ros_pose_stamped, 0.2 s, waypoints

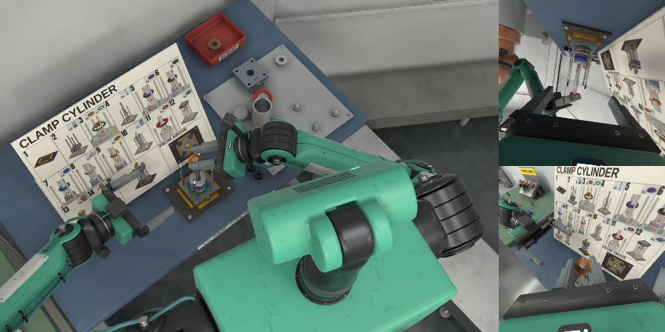R 479 15 181, 45 69 -57, 84 -54 0, 30. L 464 134 138, 26 -94 -21, 96 26 0, 110. Base. Camera -90 230 1436, 36 -22 -91, -46 -89 4
right_pose: {position: {x: 0.4794, y: 0.0148, z: 0.1808}, orientation: {x: -0.777, y: -0.424, z: -0.409, w: 0.221}}
right_gripper: {position: 0.0296}
left_pose: {position: {x: 0.4639, y: 0.1340, z: 0.1376}, orientation: {x: 0.471, y: 0.617, z: -0.383, w: 0.500}}
left_gripper: {position: 0.1095}
base: {forward: 0.0000, left: 0.0000, turn_left: 0.000}

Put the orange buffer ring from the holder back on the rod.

right_pose: {position: {x: 0.4793, y: 0.0148, z: 0.1743}, orientation: {x: -0.780, y: -0.424, z: -0.404, w: 0.221}}
right_gripper: {position: 0.0261}
left_pose: {position: {x: 0.4641, y: 0.1336, z: 0.1383}, orientation: {x: 0.470, y: 0.620, z: -0.382, w: 0.498}}
base: {forward: 0.0000, left: 0.0006, turn_left: 0.000}
